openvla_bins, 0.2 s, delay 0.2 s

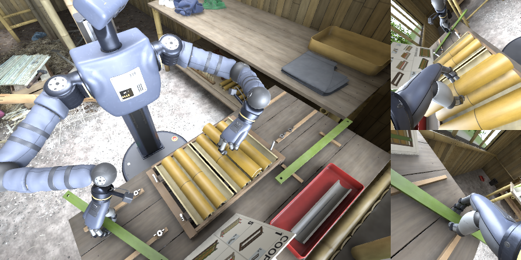R -304 336 719, 6 61 79, -47 71 -52, 25, tips 16 27 124, 23 67 125, 7 66 125, -10 42 57, -22 41 51. L 132 62 788, 9 63 78, 79 -52 33, 42, tips 15 -19 124, 24 -75 125, 6 -76 125, -10 -42 56, -22 -41 51. Base. Camera 1552, -7 -62 -79

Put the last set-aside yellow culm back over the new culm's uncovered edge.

128 128 128 128 128 128 27 128 128 128 128 128 128 128 128 128 128 128 128 128 128 128 110 148 129 127 130 127 73 128 128 128 128 128 128 128 128 128 128 128 128 128 128 128 128 128 128
